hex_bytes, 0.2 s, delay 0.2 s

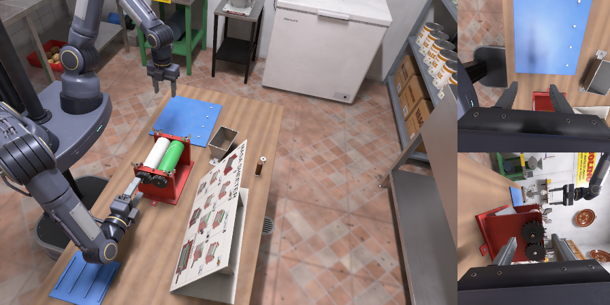R -228 815 569, 25 3 97, 3 -100 2, 66. L -190 719 965, 0 100 0, 96 0 -27, 60. Base. Camera 933, 6 73 68, 100 -8 0

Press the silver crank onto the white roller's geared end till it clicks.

81D8477A69347358C4A4E80080080080080080074D800800800
